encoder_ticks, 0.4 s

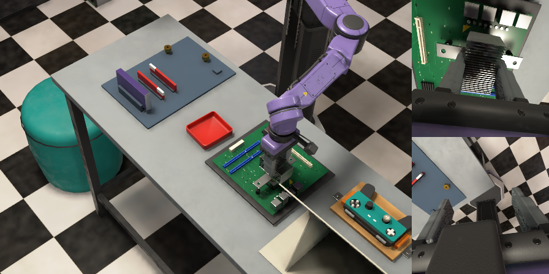R joints 146 -5 31 68 15 -96 60, 544 -40 333, 0 0 -100, 0 -100 0, 94. L joints 115 103 66 68 -61 -108 -64, 302 745 102, 1 0 -100, 90 43 1, 46. Torso joints 783. Base. Camera 733 1596 1325, -17 -62 -76, -96 27 0
3704,1994,2402,2821,2222,956,2731,94,3362,3223,2802,2826,1352,824,1319,46,783,0,0,2048

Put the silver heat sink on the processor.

3705,1995,2402,2823,2221,957,2731,94,3359,3226,2790,2829,1347,844,1310,35,783,0,0,2048
